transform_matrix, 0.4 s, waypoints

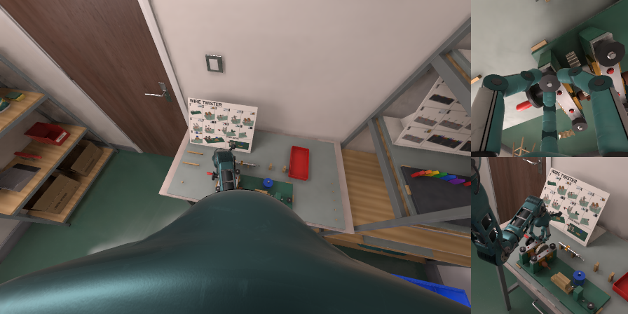R 471 97 122, 0 0 -100, -92 -39 0, 23, tips 0 -20 152, 17 10 152, -17 10 153. Base. Camera 96 4 912, 50 3 -87, 7 -100 0
matrix: 0.390 -0.921 0.003 0.471 -0.921 -0.390 0.000 0.097 0.001 -0.002 -1.000 0.122; gripper: 0.023; thumb: 0.000 -0.020 0.152; index: 0.017 0.010 0.152; middle: -0.017 0.010 0.153
base: 0.000 0.000 0.000

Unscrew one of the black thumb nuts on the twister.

matrix: 0.671 -0.741 -0.004 0.471 -0.741 -0.671 -0.003 0.097 -0.001 0.005 -1.000 0.123; gripper: 0.007; thumb: 0.000 0.008 0.135; index: -0.017 -0.010 0.125; middle: 0.017 -0.010 0.125
